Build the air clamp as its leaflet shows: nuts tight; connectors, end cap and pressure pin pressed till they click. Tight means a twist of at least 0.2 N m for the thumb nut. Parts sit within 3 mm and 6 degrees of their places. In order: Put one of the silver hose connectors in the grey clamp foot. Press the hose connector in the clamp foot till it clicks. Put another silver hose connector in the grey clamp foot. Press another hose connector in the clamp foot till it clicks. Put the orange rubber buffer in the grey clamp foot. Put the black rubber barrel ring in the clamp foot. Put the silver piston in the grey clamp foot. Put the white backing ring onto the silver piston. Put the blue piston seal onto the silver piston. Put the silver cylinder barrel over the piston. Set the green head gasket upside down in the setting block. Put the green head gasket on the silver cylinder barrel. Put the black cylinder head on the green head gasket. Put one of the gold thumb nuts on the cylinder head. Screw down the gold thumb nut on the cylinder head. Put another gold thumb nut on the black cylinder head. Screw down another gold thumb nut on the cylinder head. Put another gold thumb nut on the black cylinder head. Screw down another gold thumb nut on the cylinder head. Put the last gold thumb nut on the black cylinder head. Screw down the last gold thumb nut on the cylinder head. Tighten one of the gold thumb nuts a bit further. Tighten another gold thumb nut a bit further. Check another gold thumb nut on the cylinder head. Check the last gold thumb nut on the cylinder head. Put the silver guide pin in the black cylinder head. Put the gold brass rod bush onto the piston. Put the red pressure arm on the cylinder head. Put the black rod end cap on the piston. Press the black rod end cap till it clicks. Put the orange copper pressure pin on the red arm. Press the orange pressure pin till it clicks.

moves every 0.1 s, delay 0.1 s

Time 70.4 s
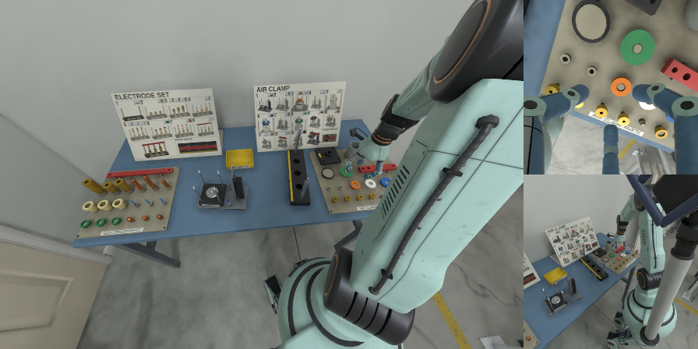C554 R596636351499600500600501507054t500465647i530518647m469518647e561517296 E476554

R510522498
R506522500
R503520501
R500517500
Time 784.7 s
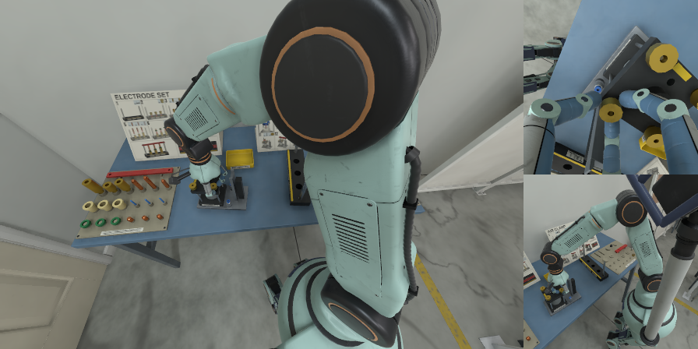C554 R458628327500600500488500599026t500479646i518510646m482512646e516516285 E476554

hold
R500500500500496500500i501501500
R500500500500477500500
R500500500500456500500
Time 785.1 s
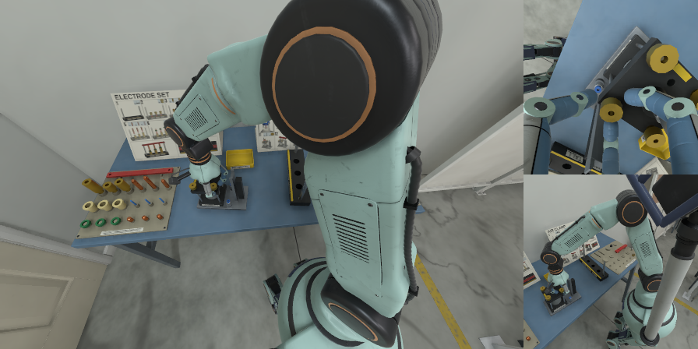C554 R458628327500600500486500599035t500475646i522513646m478513646e516516285 E476554

R500500500500447500500
R499500501500445500500
R499500501500445500500
R500500500500448500500
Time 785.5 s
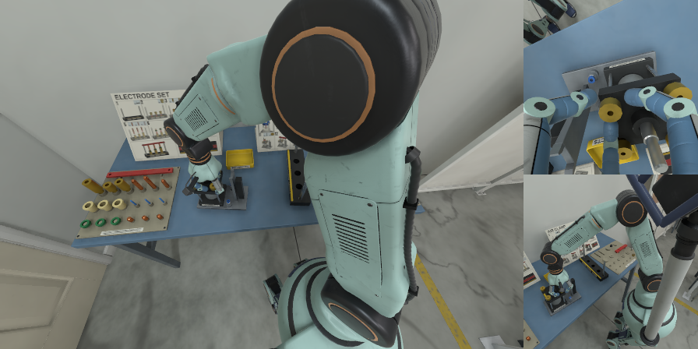C554 R457628328500600500417500555035t500475646i522513646m478513646e515517285 E476554

R500500500500468500500
hold
hold
R500500500500500500500
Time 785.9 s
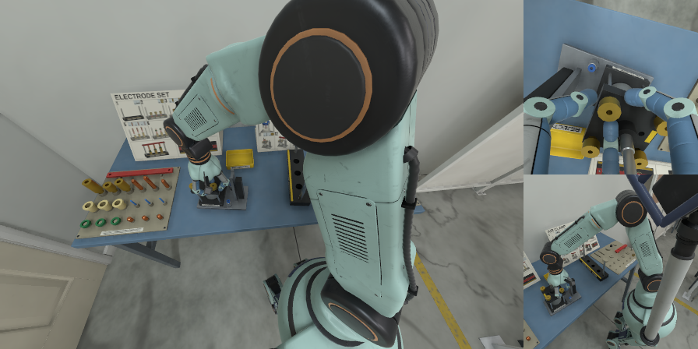C554 R457628328500600499402500519035t500475646i522513646m478513646e515517285 E476554

hold
Rt500504500i496498500m504498500
hold
Rt500504500i496498500
Rt500504500i496498500m504498500
Rt500504500i496498500m504498500
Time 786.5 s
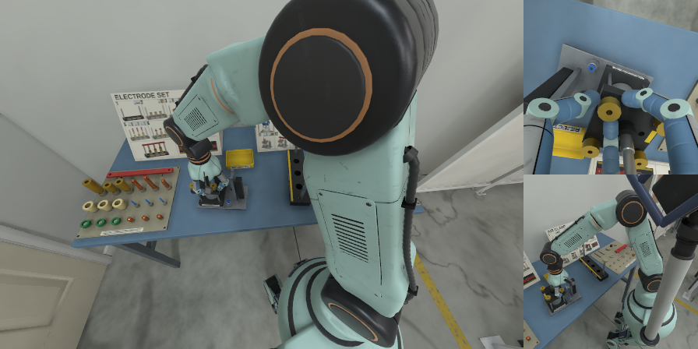C554 R457628328500600499402500519027t500479646i519511646m481511646e515517285 E476554

Rt500499500i496497500m504498500
Ri496497500m504497500
Rt500503499i497498499m503498499
Rt500511496i490494494m510494494
Rt500516493i483490489m517490489
